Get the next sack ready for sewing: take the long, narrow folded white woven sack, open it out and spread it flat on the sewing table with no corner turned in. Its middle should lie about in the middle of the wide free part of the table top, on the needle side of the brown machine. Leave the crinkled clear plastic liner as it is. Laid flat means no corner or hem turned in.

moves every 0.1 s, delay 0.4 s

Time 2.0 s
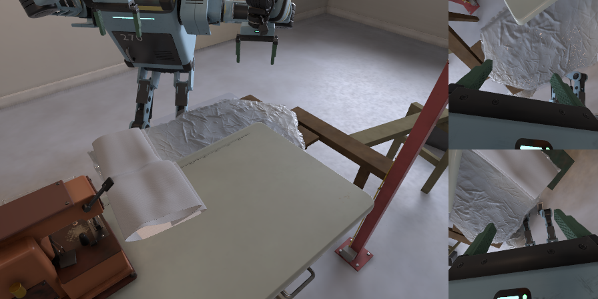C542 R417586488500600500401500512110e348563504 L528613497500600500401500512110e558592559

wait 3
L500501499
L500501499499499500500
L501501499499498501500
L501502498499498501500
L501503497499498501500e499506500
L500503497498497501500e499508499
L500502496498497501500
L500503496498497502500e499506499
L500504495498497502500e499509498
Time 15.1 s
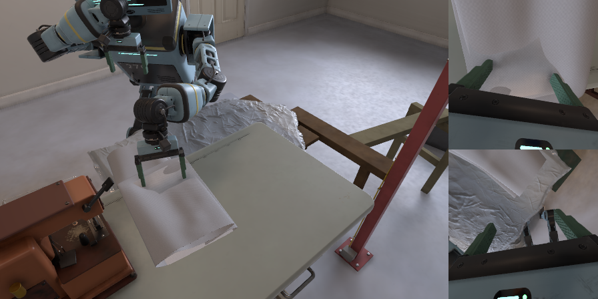C542 R417618488500600500401500512110e348598497 L457662396509594467404500473109e488626480

L529504473491501497500
L529504473491501497500
L529504474491500497500
L527503475491500497500
L522504480493501497500
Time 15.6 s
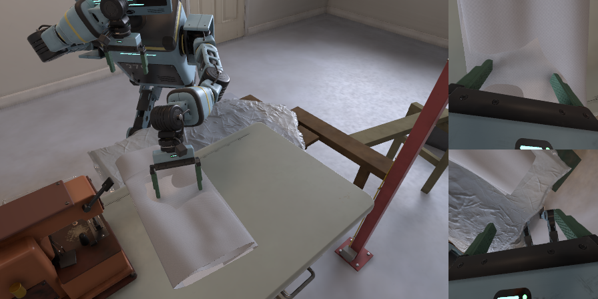C542 R417618488500600500401500512110e348598497 L470662384512588454403500474109e491626481

L517503486495501498500
L510497493497500499500
L508488496
L502473504501499500500
L495460514504497501500
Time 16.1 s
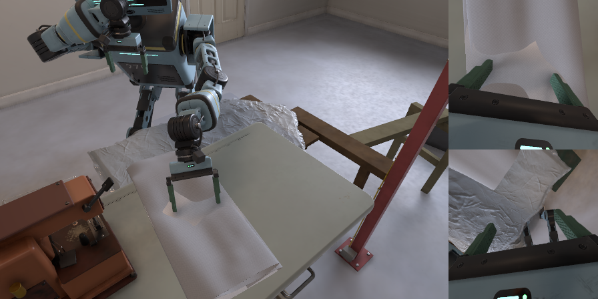C542 R417618488500600500401500512110e348598497 L482661373515579441403500476109e489625480

L477477528510494503500e502486501
L474489533512491503500e500490501
L474498535513490504500
L475503536513489505500
L475506536513489505500
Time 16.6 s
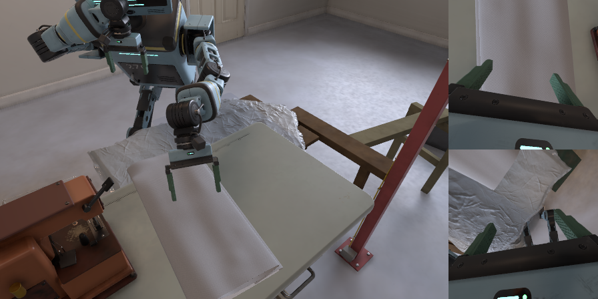C542 R417618488500600500401500512110e348598497 L482650376516581444404500473109e490621481

L476509534512490505500
L479520530511491505500
L483532525509492504500
L489533515
L495526506502499501500
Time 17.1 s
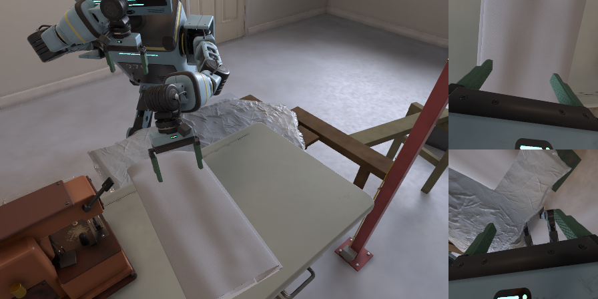C542 R417618488500600500401500512110e348598497 L469649394517592466411500455109e490619480

L499515503
hold
hold
L500505500
hold
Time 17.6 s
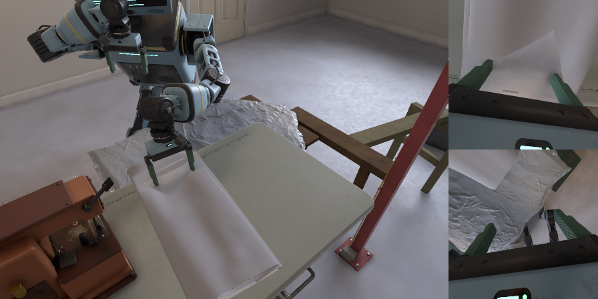C542 R417618488500600500401500512110e348598497 L463662402515596476415500447109e491628481

hold
hold
hold
hold
hold
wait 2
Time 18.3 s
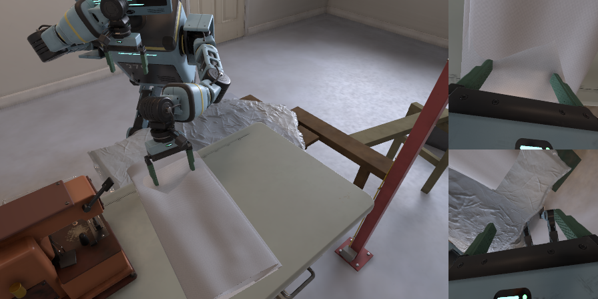C542 R417618488500600500401500512110e348598497 L463662402515596476415500447109e491628481

hold
hold
hold
hold
hold
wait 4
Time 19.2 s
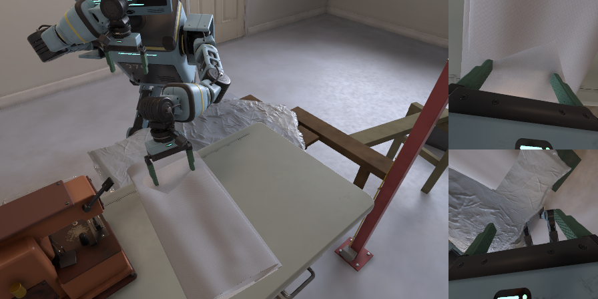C542 R417618488500600500401500512110e348598497 L463662402515596476415500447109e491628481

hold
hold
hold
hold
hold
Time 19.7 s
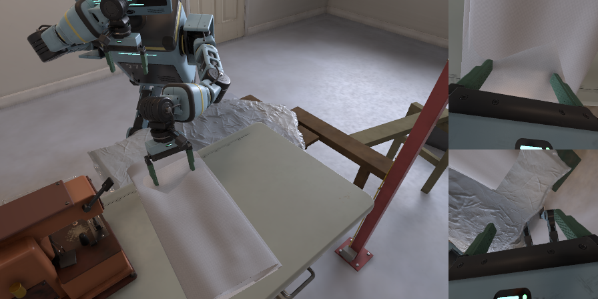C542 R417618488500600500401500512110e348598497 L463662402515596476415500447109e491628481

hold
hold
hold
hold
hold
hold
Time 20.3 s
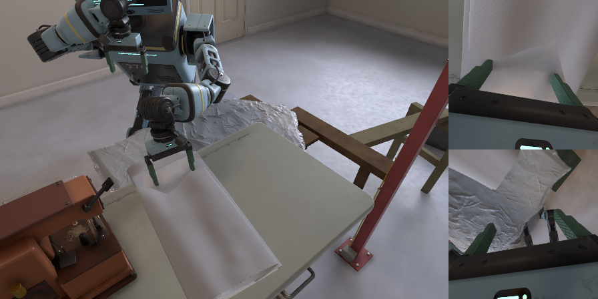C542 R417618488500600500401500512110e348598497 L463662402515596476415500447109e491628481

hold
hold
hold
hold
hold
hold
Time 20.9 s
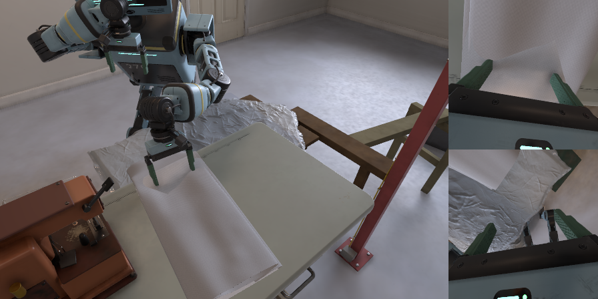C542 R417618488500600500401500512110e348598497 L463662402515596476415500447109e491628481

hold
hold
hold
hold
hold
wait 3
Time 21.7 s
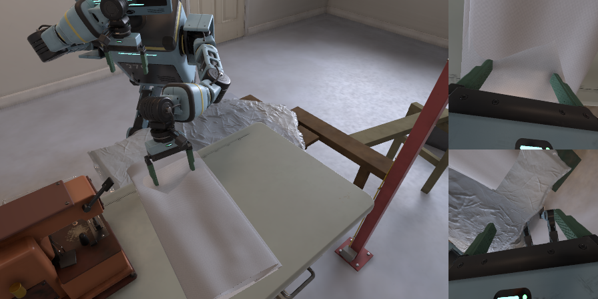C542 R417618488500600500401500512110e348598497 L463662402515596476415500447109e491628481

hold
hold
hold
hold
L501505499
L506505492497500498500
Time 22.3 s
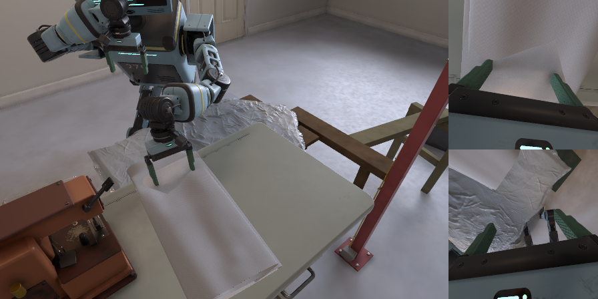C542 R417618488500600500401500512110e348598497 L463662402515596476415500447109e491628481

L512505483494500495500
L519505475490501493500
L524505469488501492500
L528506468487501491500e502499500
L529507469487503492500
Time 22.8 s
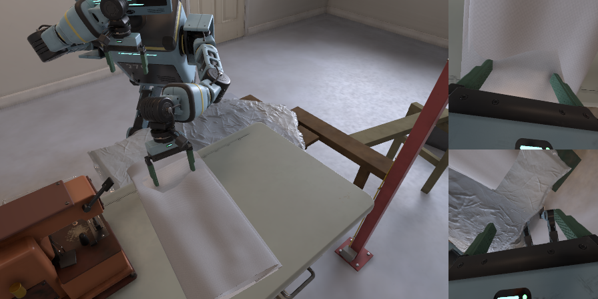C542 R417618488500600500401500512110e348598497 L464662401516595474415500447109e491628481

L532507472490505493500
L533507475493507495500
L535507481495510497500
L538507488498512498500
L536507495501514499500
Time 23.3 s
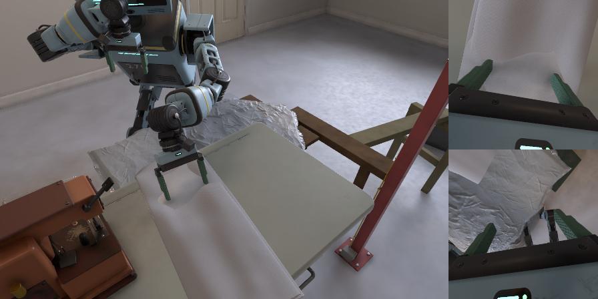C542 R417618488500600500401500512110e348598497 L478661385528583452413500450109e492627481

L531507501502516500500
L527507505502517500500
L525507507502517500500
L523507510502516500500
L522506512501516500500e528502514
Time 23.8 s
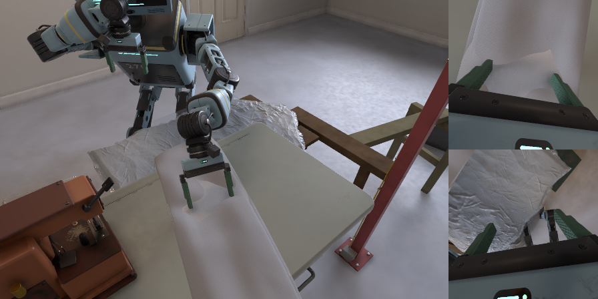C542 R417618488500600500401500512110e348598497 L495661378518579442405500470109e504628485

L521506513502517500500
L522506515502517500500
L518505516501517500500
L516505516501516500500
L514505516502517500500
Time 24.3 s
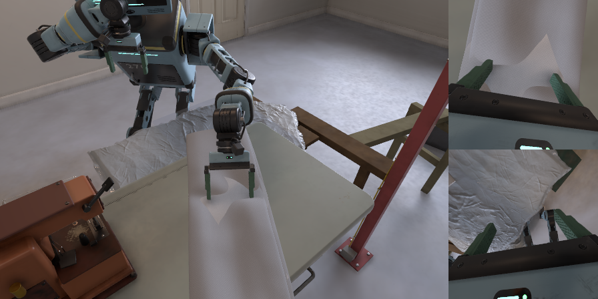C542 R416618488500600500401500512110e348598497 L506661382502579439400500497109e516630490

L513505518502517499500
L514505519502516500500
L511505519502517500500
L507504519503517499500
L505504520504517498500
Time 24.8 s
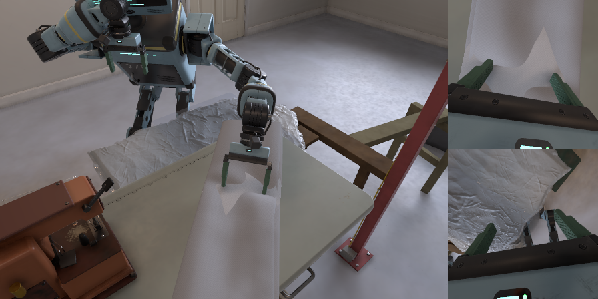C542 R416618488500600500401500512110e348598497 L516661391482580443405500530109e527631499

L501504520505516497500
L498505520506516496500
L494505519507515495500
L491506519507514494500
L487506520508513492500
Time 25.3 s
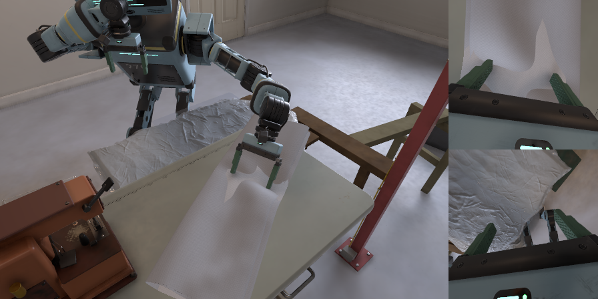C542 R416618488500600500401500512110e348598497 L521661400469582452416500554109e531631502

L484506521509513491500
L481506521508513491500
L479506523508513491500e502496501
L476505526507512491500e504498503
L473505527506512491500e504501504
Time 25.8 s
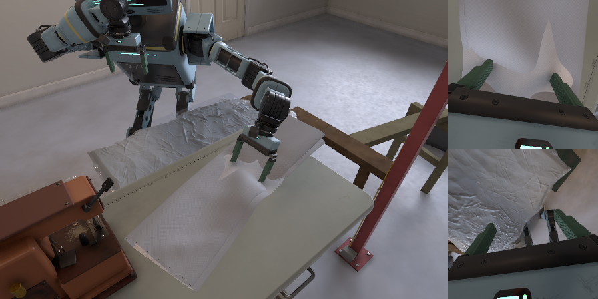C542 R417618488500600500401500512110e348598497 L517662410467589469432500574109e531629502

L476505523505509493500
L483503516504506496500
L491496509502504498500
L497487503501502499495
L500471498501499500500
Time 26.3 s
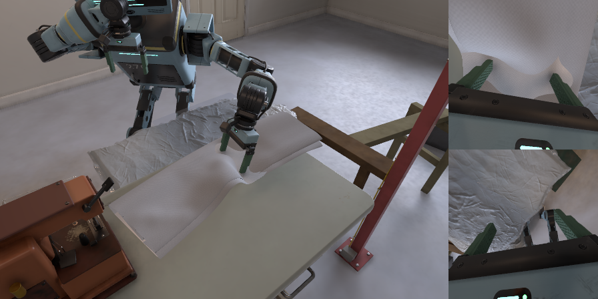C542 R417618488500600500401500512110e348598497 L505662422477596486450500587109e532628503

L502463493501497501492
L506475481500493502500
L510492471500488503492
L510503472501488503500
L507505479501491502492
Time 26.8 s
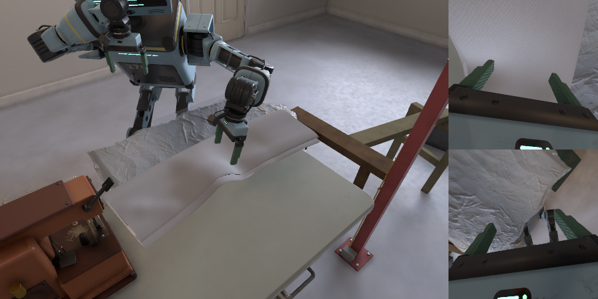C542 R417618488500600500401500512110e348598497 L501656426480598491454499589104e531626502

L504503490
L501501497499499500492
hold
L500501500500500499495
L500500500
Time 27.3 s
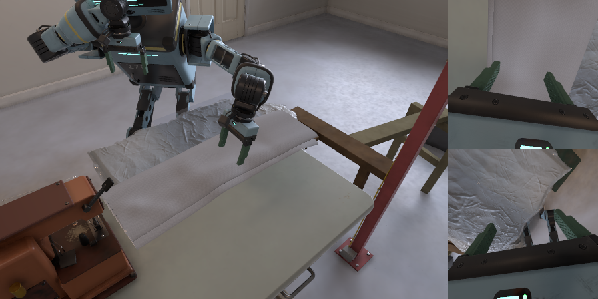C542 R417618488500600500401500512110e348598497 L506650413477597489439495579083e521620493

L500500500500500500500
L500500500
hold
hold
hold
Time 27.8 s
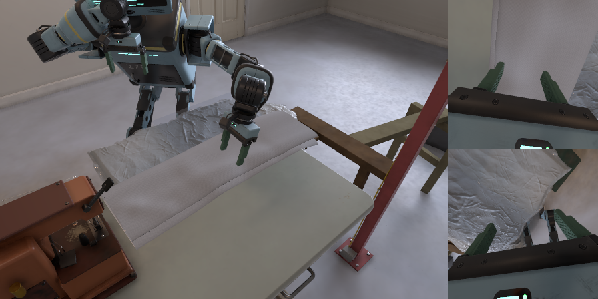C542 R417618488500600500401500512110e348598497 L506651413478597488439496579070e521620493

hold
hold
hold
hold
hold
hold
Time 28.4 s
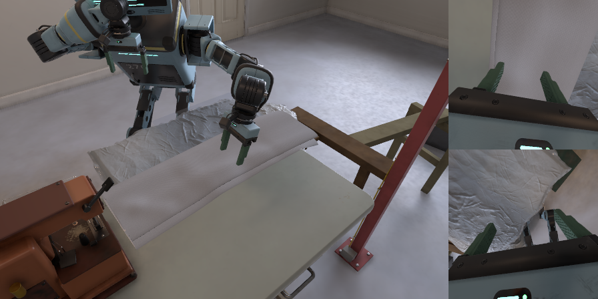C542 R417618488500600500401500512110e348598497 L506651413478597488439496579070e521620493

hold
hold
hold
hold
hold
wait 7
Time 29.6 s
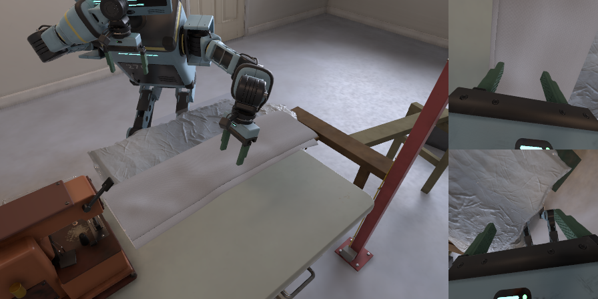C542 R417618488500600500401500512110e348598497 L506651413478597488439496579070e521620493

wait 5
L505504495500500501500
L510508490499500503500
L512510489499500503500
L512511490499500503500
L508513492
L507517495500500501500
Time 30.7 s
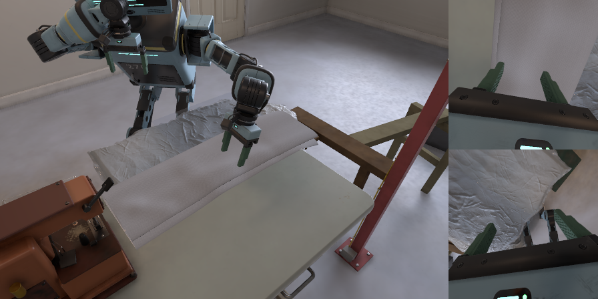C542 R417618488500600500401500512110e348598497 L507652412477596488439495579070e520620493

L502515497
L501511499
L499506500
hold
hold
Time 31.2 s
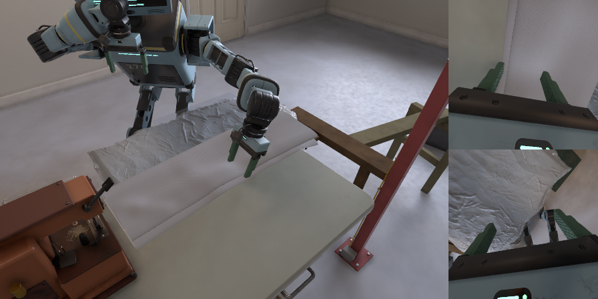C542 R417618488500600500401500512110e348598497 L512659408473595487440493579070e515620490

L500500500500500500492
hold
L500500500500500500492
L500500500500500500492
hold
L500500500500500500492
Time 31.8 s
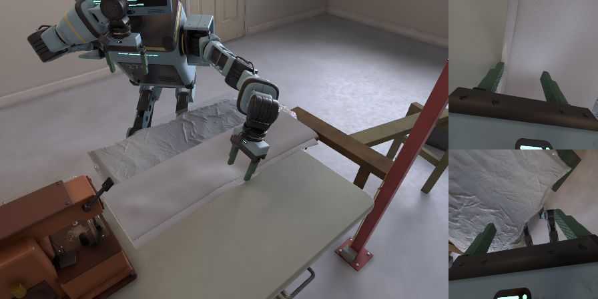C542 R417618488500600500401500512110e348598497 L512661408473595487440494579069e516622490

hold
L500500500500500500492
hold
L500500500500500500492
hold
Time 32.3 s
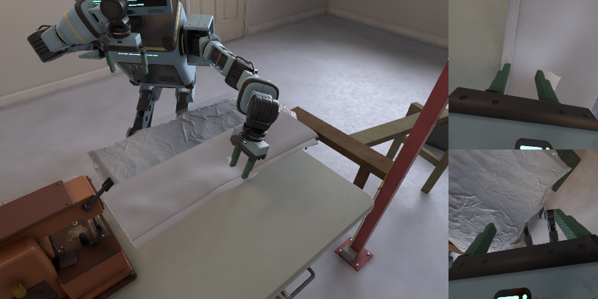C542 R417618488500600500401500512110e348598497 L512661408473595487440494579046e516622490

L500500500500500500492
hold
L500500500500500500492
hold
L500500500500500500494
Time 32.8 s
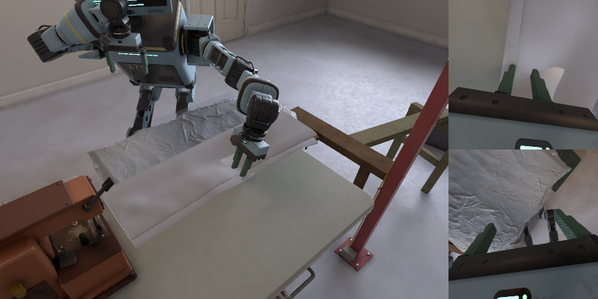C542 R417618488500600500401500512110e348598497 L512661407473595487440494579030e516622490

hold
L501501500500500500497
hold
L501504500
L501505500500500500497
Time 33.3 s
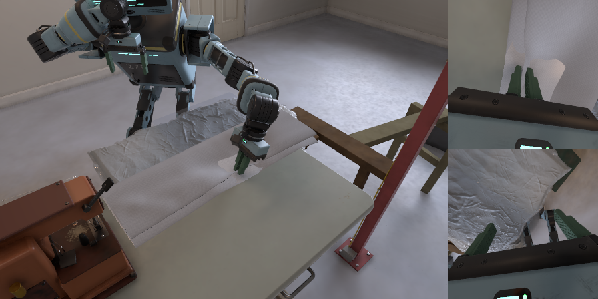C542 R417618488500600500401500512110e348598497 L512661407473595487440494580008e516622490

hold
hold
hold
hold
hold
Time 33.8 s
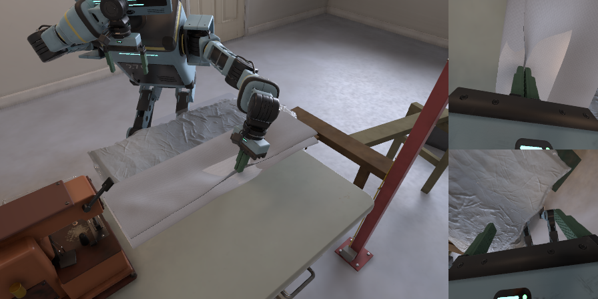C542 R417618488500600500401500512110e348598497 L512660408472595486440494580002e516622490

hold
hold
hold
hold
hold
hold
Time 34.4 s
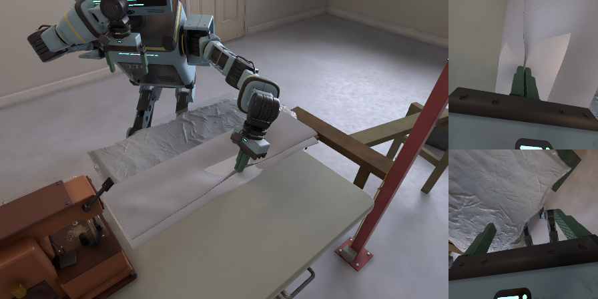C542 R417618488500600500401500512110e348598497 L512660408472595486440494580002e516622490

hold
hold
hold
hold
hold
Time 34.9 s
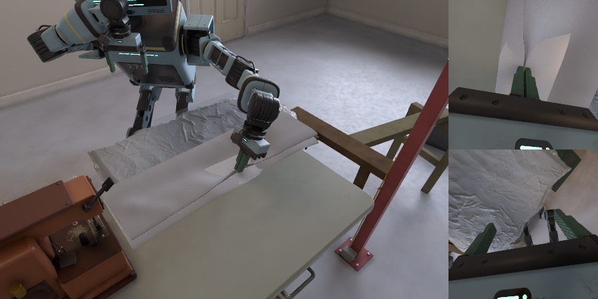C542 R417618488500600500401500512110e348598497 L512660408472595486440494580002e516622490

hold
hold
hold
hold
hold
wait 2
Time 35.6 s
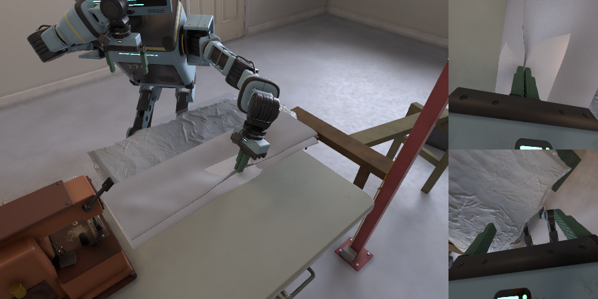C542 R417618488500600500401500512110e348598497 L512660408472595486440494580002e516622490

hold
L501503499
L501495498498499497500
L501483498494499494500
L502471497490499492500e520493512
L503464495488499491500
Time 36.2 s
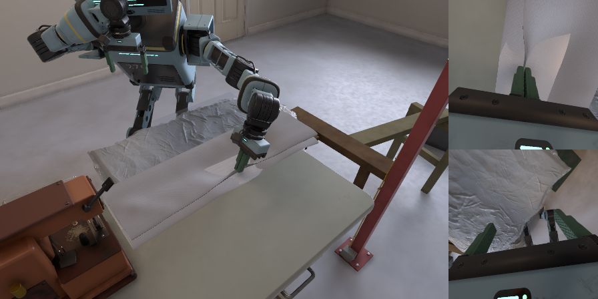C542 R417618488500600500401500512110e348598497 L512660408472595486440494580002e516622490

L505463493487499490500
L507464491487499489500
L508465490487500490500
L509466490487500490500
L510468487487500490500
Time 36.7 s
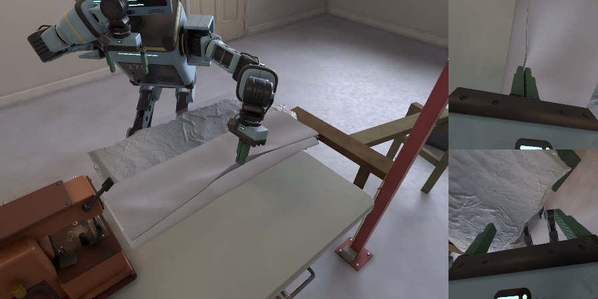C542 R417618488500600500401500512110e348598497 L513649406483595474439511578002e523619494

L512470484487500490500
L514472481487500490500
L517475479486500490500
L521479475486500490500
L524483471486500489500
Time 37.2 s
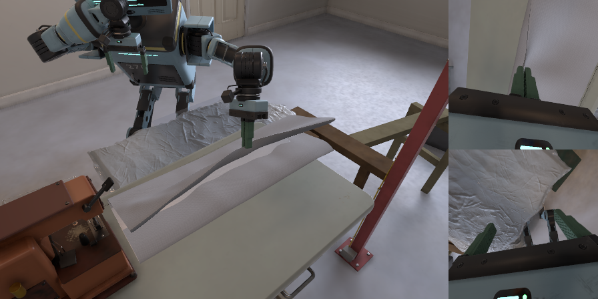C542 R417618488500600500401500512110e348598497 L517630401502587451443541572002e526614497

L524485468487499489500
L523486467487499490500
L519489473489500492500
L514492481492500495500
L508495490495500497500
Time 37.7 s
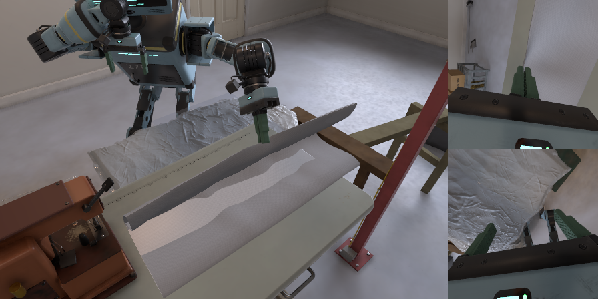C542 R417618488500600500401500512110e348598497 L528617388517571432454567558002e523611495

L501501499500500500500
hold
hold
hold
hold
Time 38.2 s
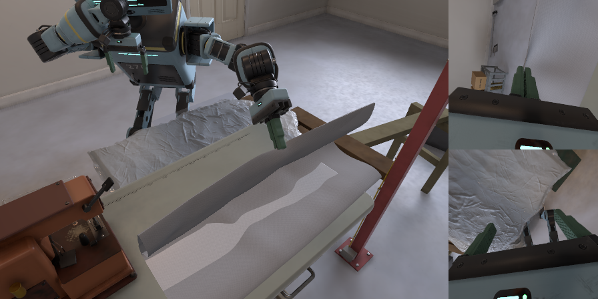C542 R417618488500600500401500512110e348598497 L535613378524559423462579548002e518609492

hold
hold
hold
hold
hold
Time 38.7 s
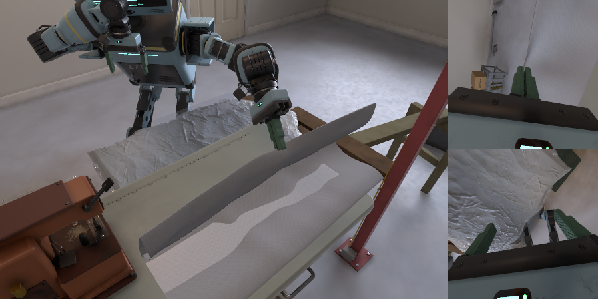C542 R417618488500600500401500512110e348598497 L535613378524559423461578548002e518609492

hold
hold
hold
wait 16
L494500508501500501505
L488501517503500502500
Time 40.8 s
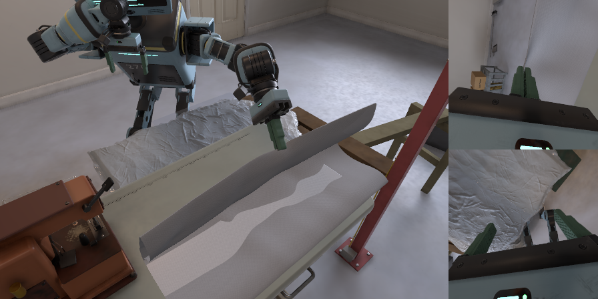C542 R417618488500600500401500512110e348598497 L535613378524559423461578548002e518609492

L483504524504500503500
L479507528504501503500
L478508530504501503500
L478508530504500503500
L477508530504500503500
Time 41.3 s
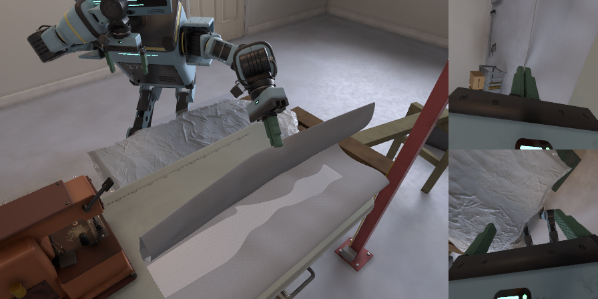C542 R417618488500600500401500512110e348598497 L531613383523561424460577550002e524612495

L477510529504500503500
L478513529
L478516529502500502500
L479517527502500502500e513504514
L479518526502500501500e510503511
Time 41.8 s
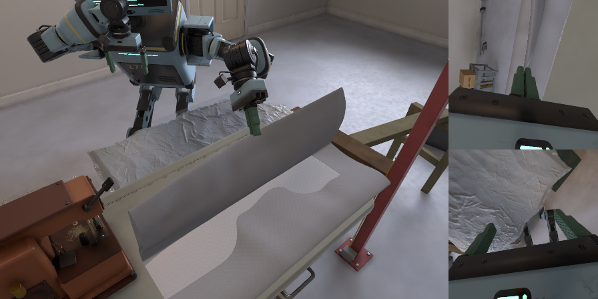C542 R417618488500600500401500512110e348598497 L520617397520566428457572554002e532616502

L481521525502501501500
L483525523502501501500
L484528521
L485530518501500501500
L488533515
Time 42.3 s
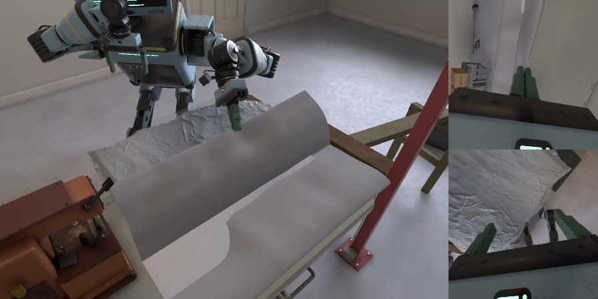C542 R417618488500600500401500512110e348598497 L509625412518569430455569557002e538619509

L489534513
L491535511
L494534509
L495528506
L496521503
